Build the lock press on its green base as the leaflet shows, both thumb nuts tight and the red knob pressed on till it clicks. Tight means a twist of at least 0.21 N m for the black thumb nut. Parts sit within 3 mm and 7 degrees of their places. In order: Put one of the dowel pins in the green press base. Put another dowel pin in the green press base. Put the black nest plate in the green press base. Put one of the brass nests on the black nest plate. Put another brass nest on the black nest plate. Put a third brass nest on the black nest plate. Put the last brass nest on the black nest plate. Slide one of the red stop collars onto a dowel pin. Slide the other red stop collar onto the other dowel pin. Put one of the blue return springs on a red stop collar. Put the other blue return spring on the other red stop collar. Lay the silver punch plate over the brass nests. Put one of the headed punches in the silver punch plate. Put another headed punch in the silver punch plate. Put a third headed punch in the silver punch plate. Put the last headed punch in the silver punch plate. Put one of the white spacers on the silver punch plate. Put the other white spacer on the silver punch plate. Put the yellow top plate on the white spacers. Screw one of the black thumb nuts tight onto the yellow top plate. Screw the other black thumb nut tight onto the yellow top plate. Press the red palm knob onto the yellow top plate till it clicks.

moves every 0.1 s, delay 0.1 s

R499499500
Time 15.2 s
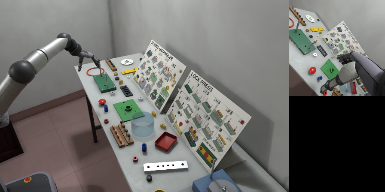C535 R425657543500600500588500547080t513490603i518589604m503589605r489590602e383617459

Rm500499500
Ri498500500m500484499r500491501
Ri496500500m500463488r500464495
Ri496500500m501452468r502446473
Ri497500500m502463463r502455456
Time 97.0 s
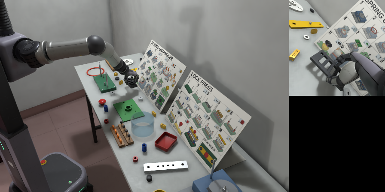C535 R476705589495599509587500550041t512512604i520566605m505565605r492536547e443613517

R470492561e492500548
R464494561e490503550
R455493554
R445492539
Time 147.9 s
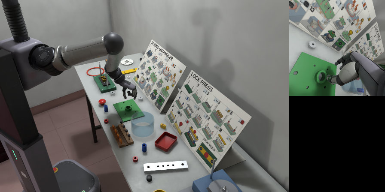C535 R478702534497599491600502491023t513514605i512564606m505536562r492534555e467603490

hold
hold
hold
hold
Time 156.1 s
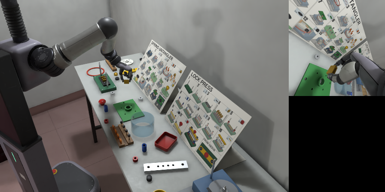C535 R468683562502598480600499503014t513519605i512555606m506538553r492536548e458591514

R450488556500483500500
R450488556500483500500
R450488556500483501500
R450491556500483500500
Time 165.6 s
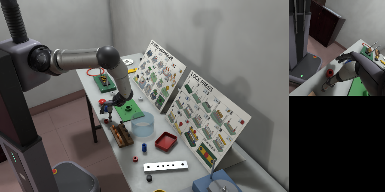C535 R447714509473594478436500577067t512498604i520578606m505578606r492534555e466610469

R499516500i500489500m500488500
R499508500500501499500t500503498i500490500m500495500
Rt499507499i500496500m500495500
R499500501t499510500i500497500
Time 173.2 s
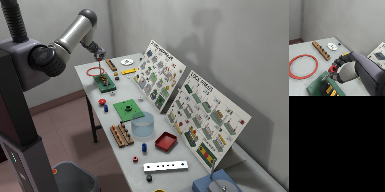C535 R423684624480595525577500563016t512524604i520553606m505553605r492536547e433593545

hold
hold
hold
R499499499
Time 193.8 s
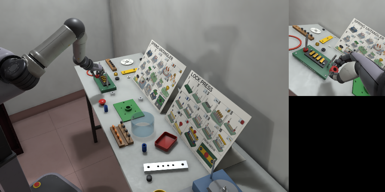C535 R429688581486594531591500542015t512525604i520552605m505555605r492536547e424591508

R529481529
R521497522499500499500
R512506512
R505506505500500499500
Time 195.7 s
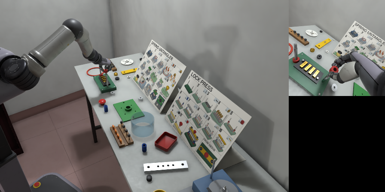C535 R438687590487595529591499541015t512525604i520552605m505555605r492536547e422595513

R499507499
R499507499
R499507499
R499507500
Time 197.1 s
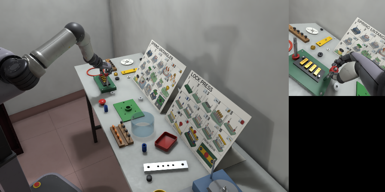C535 R438693590487595529591499541015t512525604i520552605m505555605r492536547e423600514

R499525499
R499528499
R499528500
R499528500
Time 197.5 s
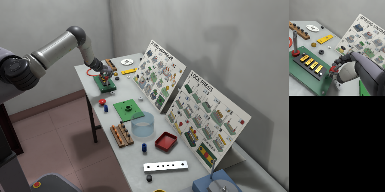C535 R438701590487595529591499542015t513525604i520552605m505555605r492536547e424606516

R499528500
R499527499
R499523499
R499516500
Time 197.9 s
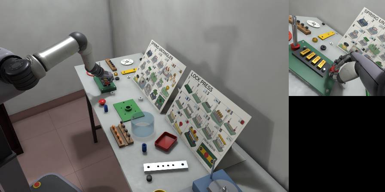C535 R438711590487595529591500542015t513525604i520552605m505555605r492536547e424613518

R499509500
hold
hold
hold
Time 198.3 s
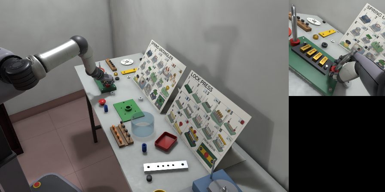C535 R438713590487595529591499541015t513525604i520551605m505555605r492536547e423615519

Rt501509498i499496499m500496499
R499500500499500500500t500502500i500499500m500499500
Rt500499500i500501500m500501500
Rt500498500i500503500m500503500
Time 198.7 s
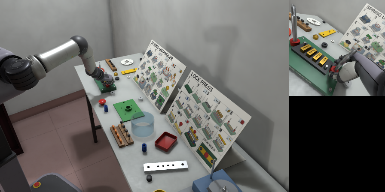C535 R438713590488595529591499541016t513524604i520552605m505555605r492536547e423615519

Rt500497500i500504500m500504500
Rt500495500i500508500m500505500r500500501
Ri500510500r500499504
Ri500510501r500498505
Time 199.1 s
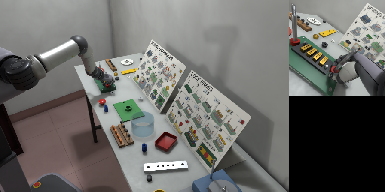C535 R438713590487595528591500541024t512520604i520556605m505559605r492536548e423615519

Rt500498500i500508501r500498506
Ri500506501
Rr500500503
Ri501503500m501500500
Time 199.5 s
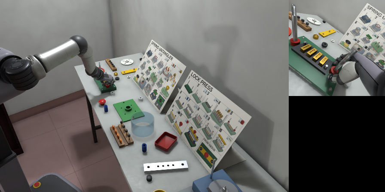C535 R438713590488595529591499541031t512518604i519563605m505561605r492533554e423615519

R499496500i500498500
R499483499i500496500
R502471495
R512467483500498499500
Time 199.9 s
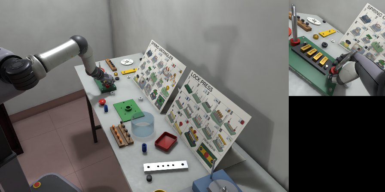C535 R438711590487595528591500541031t512518604i520563606m506561605r492534555e423612518

R522472469499496499500
R531482457499494500500
R534489450499493500500
R532495444498492500500
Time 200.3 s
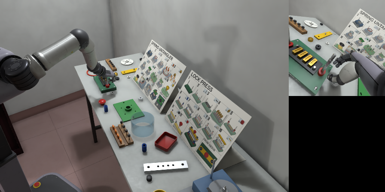C535 R445703581487595527589499545031t512518604i520561606m506561605r492534555e431604508

R526496441498492499500
R515497437498492499500
R503496436498492499500e527493439
R491497436498492499500
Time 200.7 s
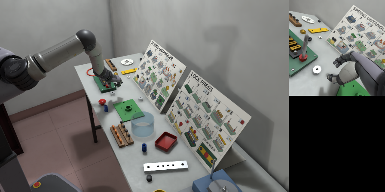C535 R454702560486596524584499554031t512518604i520561606m506561605r492534555e441600491

R481496438498492499500
R474497440498492500500
R473500445499493500500
R477510458499494500500
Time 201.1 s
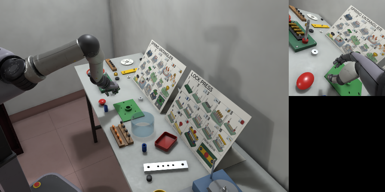C535 R448701540485597521579500561031t512518604i520561606m506561605r492534555e446599473

R485518473
R492517487
hold
hold
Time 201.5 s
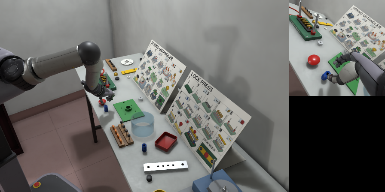C535 R444706533484597520577500563031t512518604i520561606m506561605r492534555e448603468

hold
hold
hold
hold
R498507500t500497500i500502500m500503500
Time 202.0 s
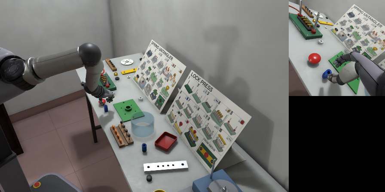C535 R444706533484597520577500563031t512518604i520561606m506561605r492534555e448603468

R498515501500499500500
R498520501
R498519501
R499516500
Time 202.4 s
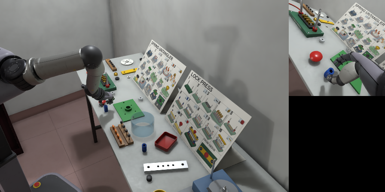C535 R444712533484597520577500564036t512515604i520563606m506564605r492534555e449608469

R499512500
R499508500
hold
hold
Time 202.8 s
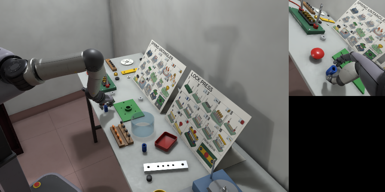C535 R444715533484597520577500564036t512515604i520563606m506564605r492534555e449611470

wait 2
Rt500505500i500494500m500495500
hold
Rt500505500i500494500
Rt500504500i500494500m500495500
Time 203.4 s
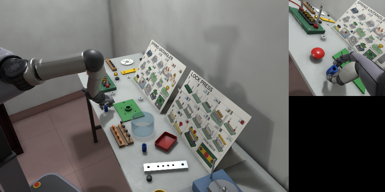C535 R444715533484597520577500564026t512519604i520558606m506559605r492534555e449611470

Rt500504500i500494500m500495500
Ri500494500
Rt500504500i500494500m500495500
Rt500504500i500494500m500495500
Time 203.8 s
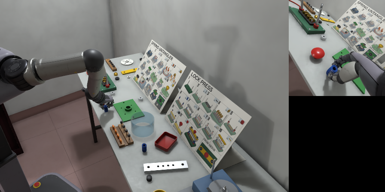C535 R444715533484597520577500564018t512522604i520552606m506554605r492534555e449611470

Rt500499500i500499499m500495500
Rm500495500
Rt501505499i499495499m499499500
Rt501511498i499493499m499499499r500500498
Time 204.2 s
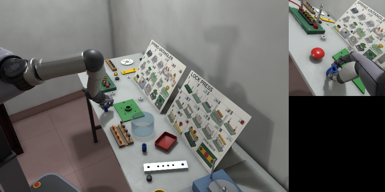C535 R444715533484597520577500564017t512521605i520551605m506550606r492534555e449611470

R499491501t501510498
R499477502i499495498m500499499r500500497
R499463511i499494498e494470496
R499454525r500500498e488462511
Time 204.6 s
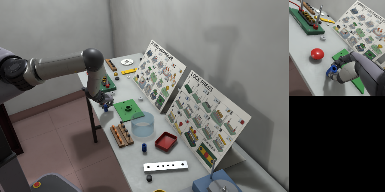C535 R444709534484597520577500564015t512523605i520550606m505551605r492534552e448606470

R498452540r500500498
R499453550i499493498r500500498
R499454555m500498499
R499454557r500501498
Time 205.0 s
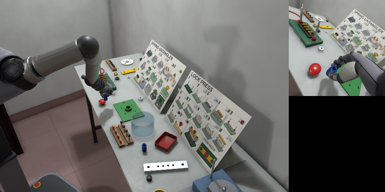C535 R444695547484597520577500564015t512523605i521550606m505551605r492534550e442593479

R498456554t501508498
R498460549
R498469537t502509498r500501499
R498481523i498493498
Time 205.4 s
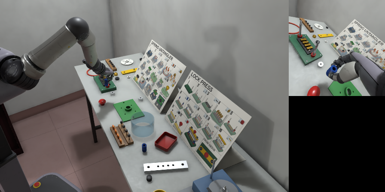C535 R444683562484597519577500564015t512523604i521550606m505551605r492535549e430582492

hold
hold
Rt502510498i498492497r500500499
hold
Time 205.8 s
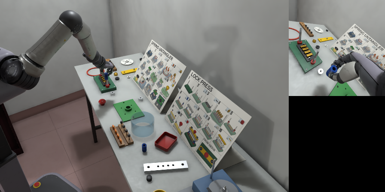C535 R443680566484597520577500564015t512523605i520550606m505551605r492536548e427581495

B500501500
B502508500
B505520500
B509536500
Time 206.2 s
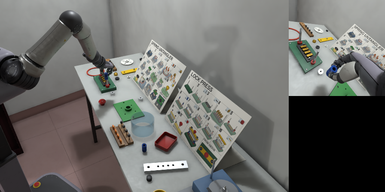C535 R443680567483597520577500564015t512523605i520550606m505551605r492536547e425581497

B511548500
B514557500
B515561500
B515560500
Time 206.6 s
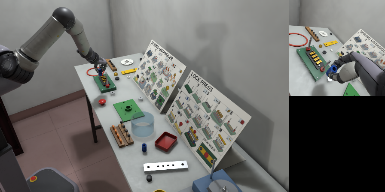C535 R428680583484597520577500564015t512523605i520550606m505551605r492536547e410581514

B513554500
B510545500
B507533500
B504518500
